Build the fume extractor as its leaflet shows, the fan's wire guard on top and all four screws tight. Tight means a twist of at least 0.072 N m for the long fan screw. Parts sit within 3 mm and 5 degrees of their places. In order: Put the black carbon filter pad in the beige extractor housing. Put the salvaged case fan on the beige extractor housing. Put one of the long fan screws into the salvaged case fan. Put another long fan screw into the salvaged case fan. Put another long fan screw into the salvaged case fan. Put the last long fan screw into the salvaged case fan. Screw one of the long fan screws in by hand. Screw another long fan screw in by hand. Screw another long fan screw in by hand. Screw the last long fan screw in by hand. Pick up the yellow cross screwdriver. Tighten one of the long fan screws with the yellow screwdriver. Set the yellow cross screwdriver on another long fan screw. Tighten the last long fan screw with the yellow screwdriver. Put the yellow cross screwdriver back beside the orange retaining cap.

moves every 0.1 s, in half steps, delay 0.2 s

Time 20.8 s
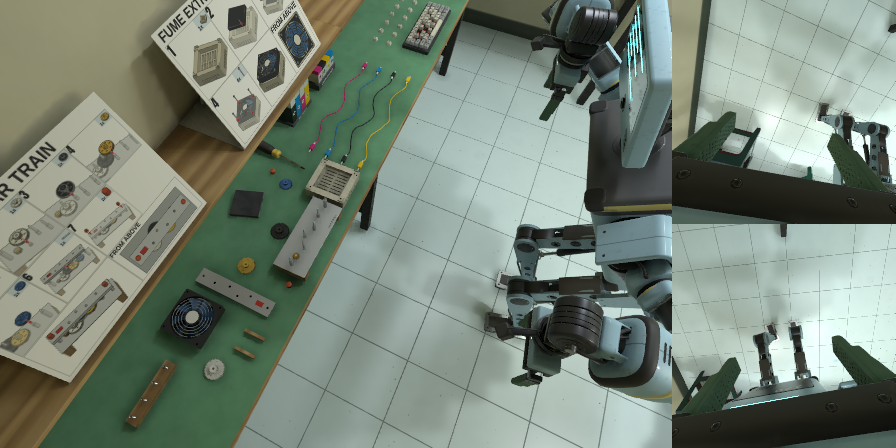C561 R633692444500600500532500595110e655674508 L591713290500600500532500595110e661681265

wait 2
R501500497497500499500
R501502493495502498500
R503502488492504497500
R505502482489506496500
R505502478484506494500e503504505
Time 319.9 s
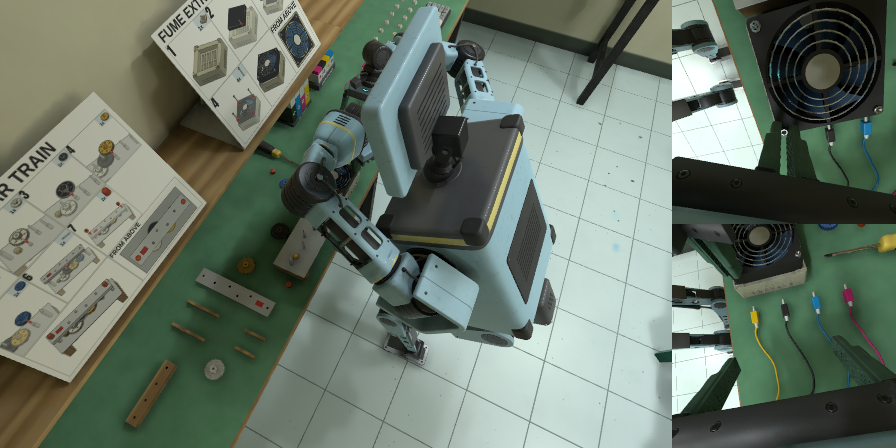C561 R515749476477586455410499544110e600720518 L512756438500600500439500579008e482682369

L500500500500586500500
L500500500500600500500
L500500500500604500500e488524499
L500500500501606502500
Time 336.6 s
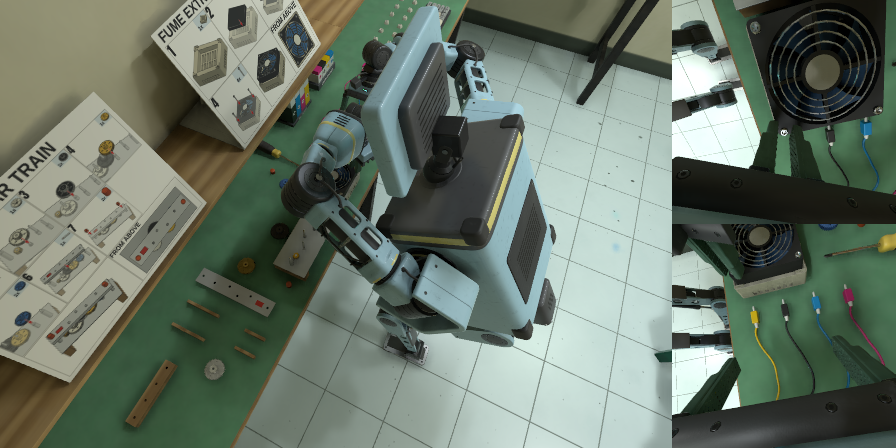C561 R515749476477586455410499544110e600721518 L512756438500600500439500579015e481683369

hold
L500500500500500500497
hold
L500500500500500500497
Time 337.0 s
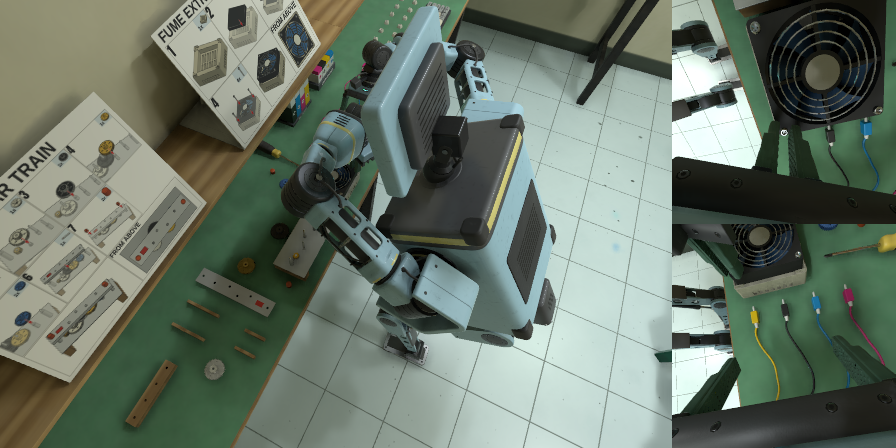C561 R515749476477586455410499544110e600721518 L512756438500600500439500579009e481683369

hold
L500500500500512500500
L499500498500532500500
L499500498500560500500
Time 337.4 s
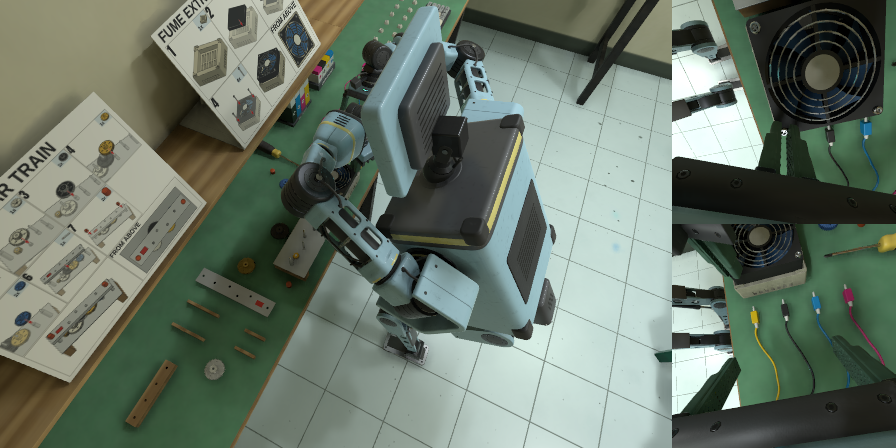C561 R515749476477586455410499544110e600721518 L512756438500600500439500579008e481683369

L499500498500586500500e490518498
L500500500500600500500
L500500500500604500500
L500500500500606500500e491522500
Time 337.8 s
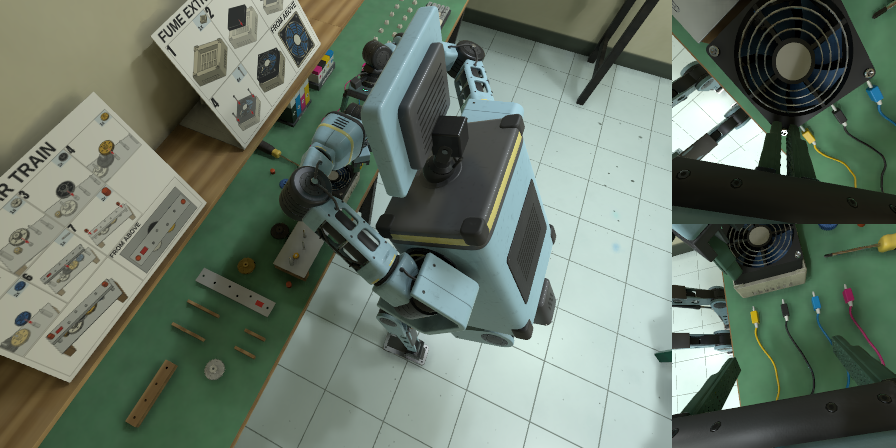C561 R515749476477586455410499544110e600721518 L512756438500600501486499599008e480686369

L500500500500608500500
L500500500498606501500e494520501
L500500500498606501500
L500500500500606500500e496514500
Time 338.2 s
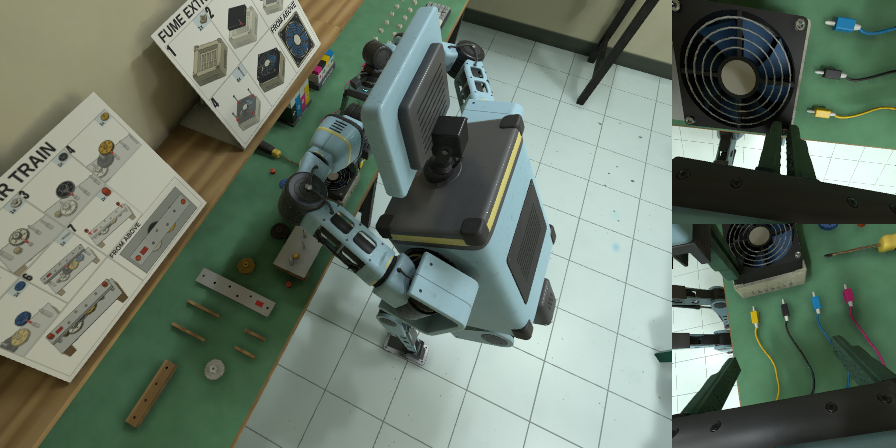C561 R515749476477586455410499544110e600721518 L512756438500600501552499585008e478691369

L500500500500606500500
L500500500500606500500
L500498500500608500500e496516500
L500498500500606500500
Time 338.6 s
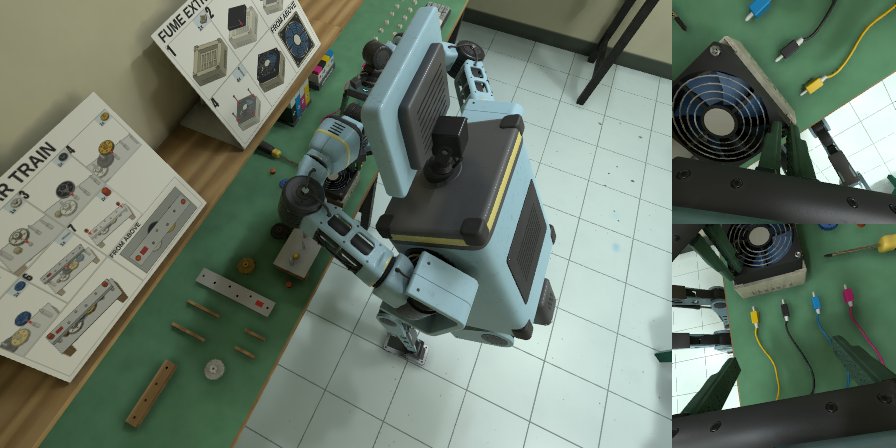C561 R515749476477586455410499544110e600721518 L512756438500600500599500514008e477695369

L500498500501606502500
L500498500501606502500e498510501
L500498500498606501500
L500498500498606501500
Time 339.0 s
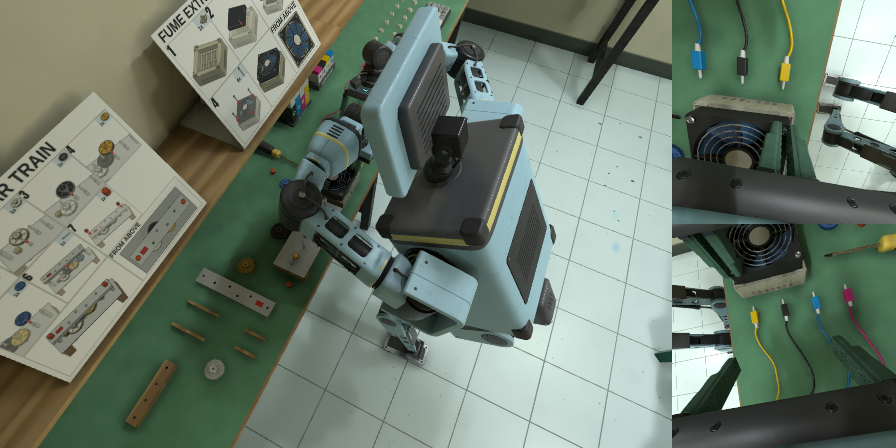C561 R515749476477586455410499544110e600721518 L512756438500600501585500448008e476699369

L500500500500608500500e498510501
L500500500500608500500
L500498500500606500500
L500498500500606500500e497510499
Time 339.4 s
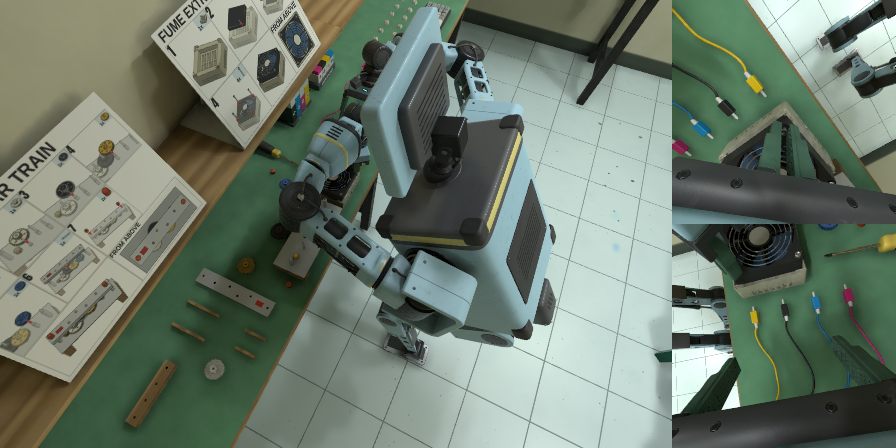C561 R515749476477586455410499544110e600721518 L512756438500600500523500403008e475701370

Re500494500 L500498500500606500500
L500498500501606502500
L500498500501606502500
L502500499500606500500
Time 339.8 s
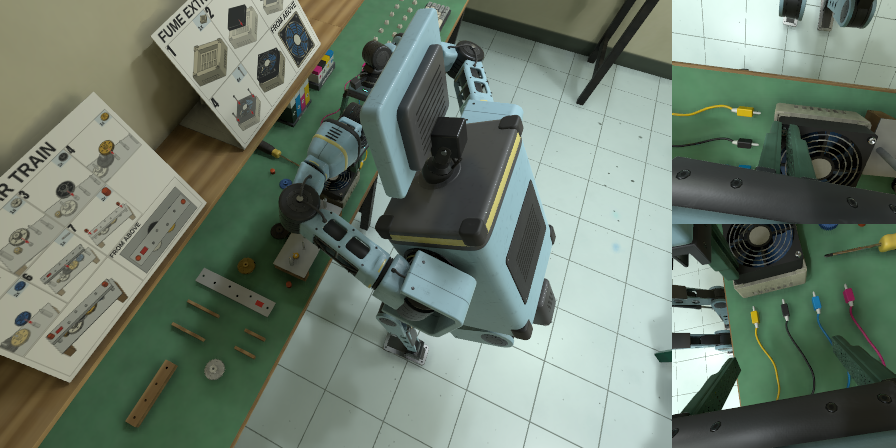C561 R514748476477586455410499544110e599721518 L512756438500600500439500421008e475703370

L500498500500606500500e501504502
L500498500500596500500
L500498500500574500500
L500500500500546500500
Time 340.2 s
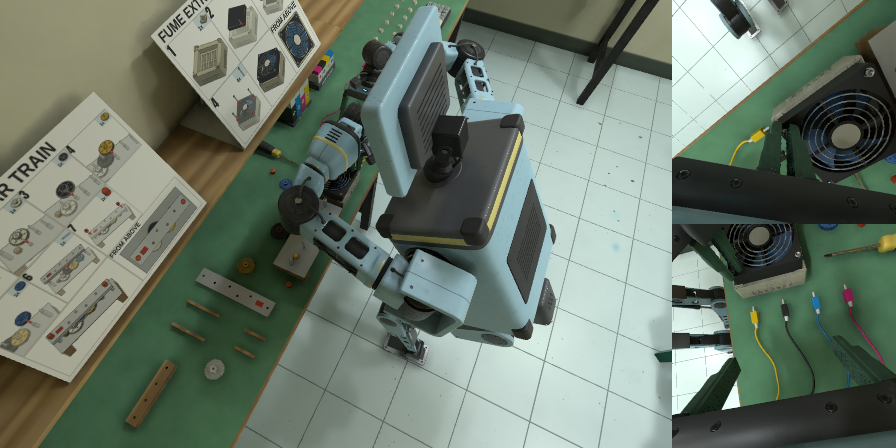C561 R514749476477586455410499544110e600720518 L512756438499600501401500486008e475706370

L500498500500520500500
L500498500500506500500
hold
hold
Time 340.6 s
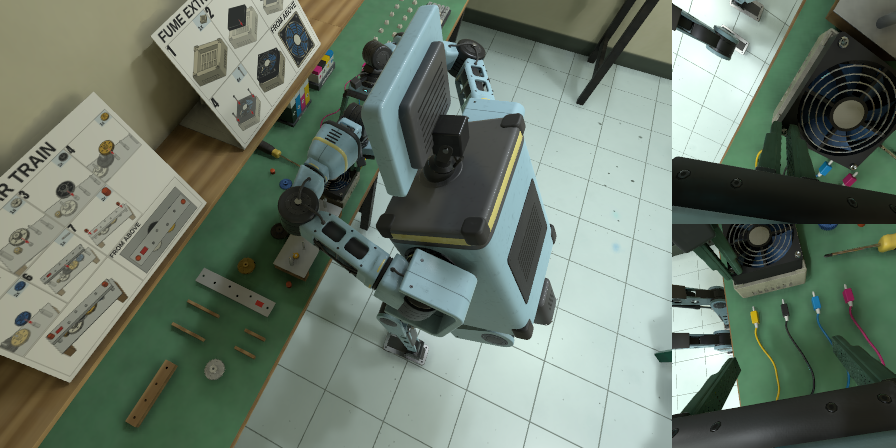C561 R515749476477586455410499544110e600719518 L512756438500600500401500515008e475707370

L500498500500498500507
hold
L500500500500500500500
hold
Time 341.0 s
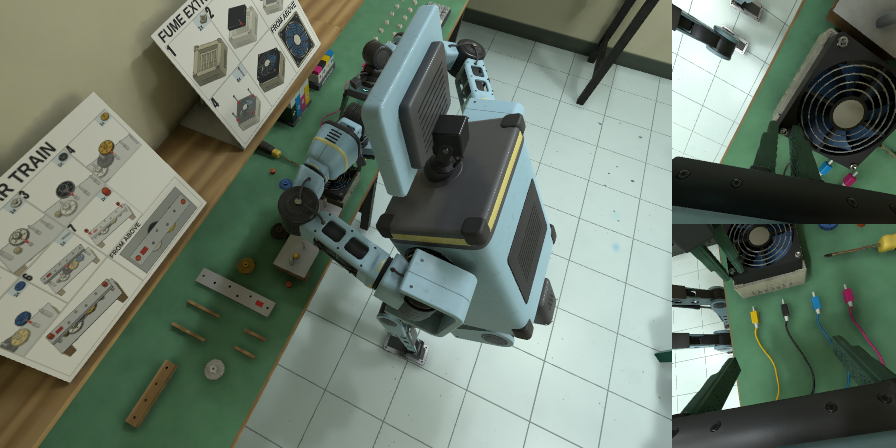C561 R515749476477586455410499544110e600719518 L512756438500600501401500515015e475707370

L500500500500488500500
L500500500500468500500
L500500500500440500500e499494498
L500500500500414500500
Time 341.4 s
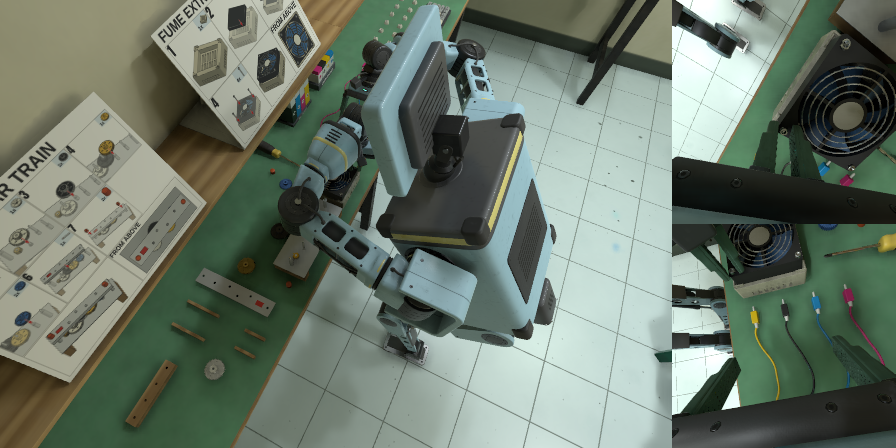C561 R515749476477586455410499544110e600719518 L512756438500600501400500508015e475706370

L500500500500400500500e502486499
Re500502500 L500498500500396500500
L500500500500394500500e498492496
Re496504500 L500502500499394498500
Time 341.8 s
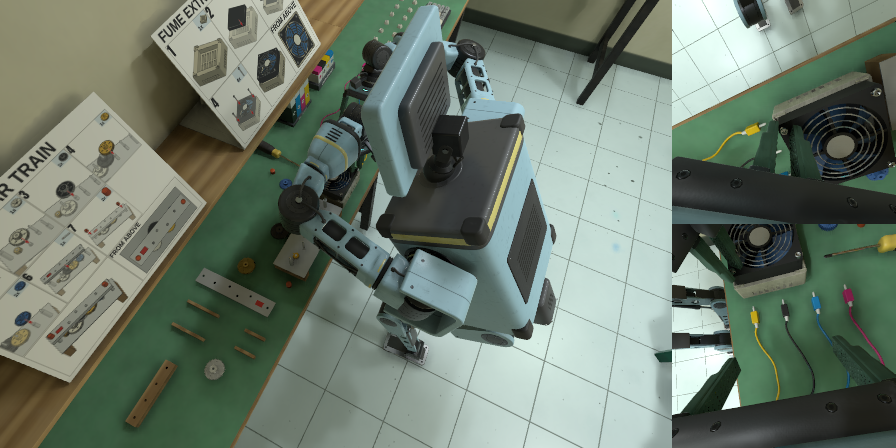C561 R515749476477586455410499544110e600720518 L512756438500600500410500456015e475705370

L500498500500394500500
L500498500500392500500
L500504500500392500500
L498500501502394499500e499486498
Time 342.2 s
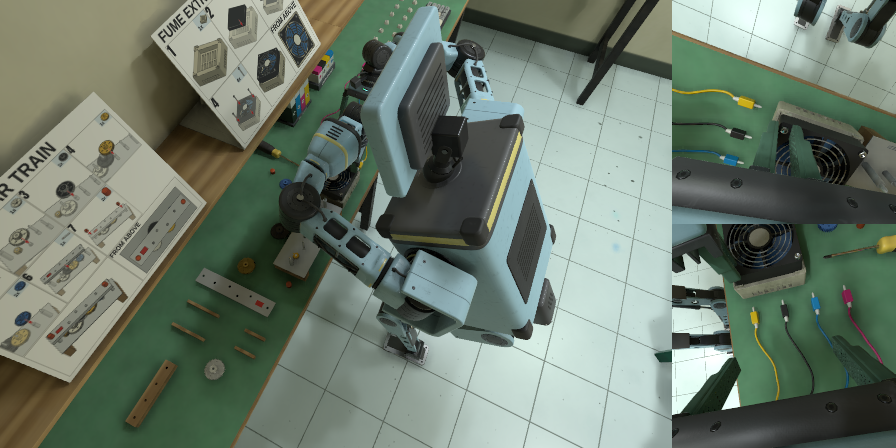C561 R514748476477586455410499544110e600720518 L512755438500600500468500405015e475702370

L500500500502394499500
L500498500500394500500
L502500499499394498500e502488499
L500500500500394500500
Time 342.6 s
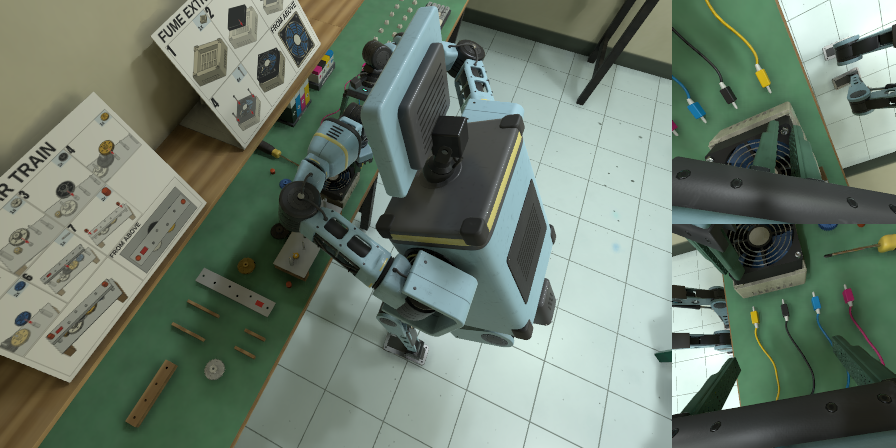C561 R515749476477586455410499544110e600720518 L512756438500600501553501415015e475700369

L500500500500394500500e504482498
L500502500500394500500
L500500500500394500500
L500498500502394499500e504482498
